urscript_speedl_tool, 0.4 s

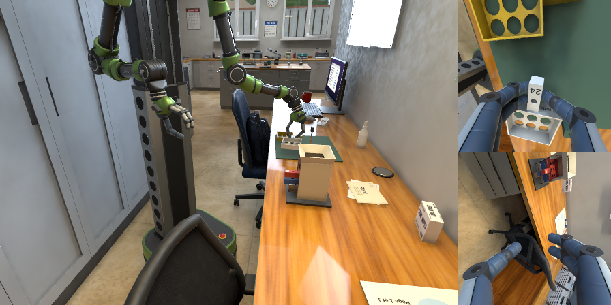R -164 307 874, 65 66 -38, 59 -75 -29, 42, tips 0 -30 145, 12 29 147, -12 29 147. L 361 529 1378, -18 98 -12, 94 14 -30, 14, tips 0 16 144, 12 -14 147, -12 -15 147. Base. Camera 600, -1 41 91, 100 1 0

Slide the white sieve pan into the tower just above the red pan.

speedl(in_tool([0.000, 0.000, 0.000, 0.00, 0.00, 0.00]), a=5) # right
rq_move(169) # right
set_thumb([0.000, 0.000, 0.000]) # right
set_index([0.000, 0.000, 0.000]) # right
set_middle([0.000, 0.000, 0.000]) # right
speedl(in_tool([-0.012, -0.006, -0.006, 0.00, 0.00, 0.02]), a=5) # left
rq_move(255) # left
set_thumb([0.000, 0.000, 0.000]) # left
set_index([0.000, 0.000, 0.000]) # left
set_middle([0.000, 0.000, 0.000]) # left
set_base([0.000, 0.000, 0.000])
